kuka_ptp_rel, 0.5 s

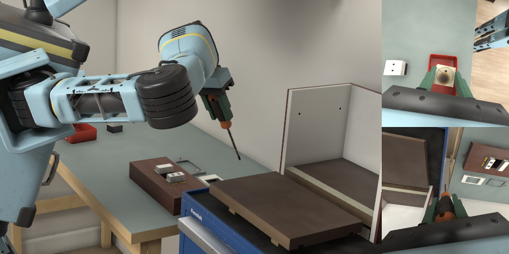R joints 126 55 -88 123 -95 83 -144, 471 -218 294, 45 9 -89, -50 85 -17, 33. L joints 73 113 -84 104 -44 67 -107, 240 529 109, 10 -56 -82, -98 -18 0, 44. Torso joints 470. Base. Camera -88 -1563 728, 32 90 -31, 95 -32 5

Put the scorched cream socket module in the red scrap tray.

R: PTP_REL {A1 0.01, A2 0.06, A3 0.01, A4 0.05, A5 0.01, A6 0.00, A7 -0.01}
R: GRIP(0.0)
L: PTP_REL {A1 -1.32, A2 -4.37, A3 -5.31, A4 -3.35, A5 0.68, A6 -5.21, A7 -4.36}
L: GRIP(33.6)
